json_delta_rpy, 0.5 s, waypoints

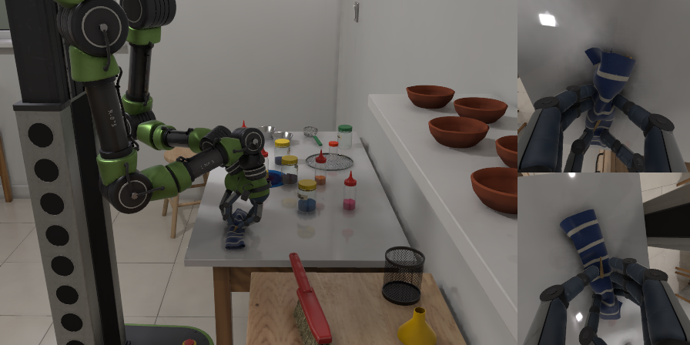R 344 -8 42, -42 -2 -91, -90 16 41, 14, tips 0 -15 145, 12 16 146, -12 16 146. L 341 54 18, -5 -18 -98, 100 7 -7, 25, tips 0 21 144, 12 -21 146, -12 -21 146. Base. Camera 507 -1347 728, -7 93 -37, 100 7 -1

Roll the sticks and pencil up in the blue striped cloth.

{"right": {"position": {"x": -4.5, "y": 2.5, "z": -12.5}, "rotation": {"roll": -0.1, "pitch": 0.0, "yaw": -0.1}, "grip": 0.10, "thumb": {"thumb_x": 0.0, "thumb_y": 0.1, "thumb_z": -0.3}, "index": {"index_x": 0.0, "index_y": -1.4, "index_z": 1.0}, "middle": {"middle_x": 0.0, "middle_y": -1.4, "middle_z": 1.0}}, "left": {"position": {"x": 0.0, "y": 0.0, "z": -0.7}, "rotation": {"roll": 0.0, "pitch": 0.1, "yaw": 0.0}, "grip": 0.19, "thumb": {"thumb_x": 0.0, "thumb_y": 0.4, "thumb_z": 0.1}, "index": {"index_x": 0.0, "index_y": -0.1, "index_z": 0.0}}, "base": {"forward": 0.0, "left": -0.1, "turn_left": 0.0}}
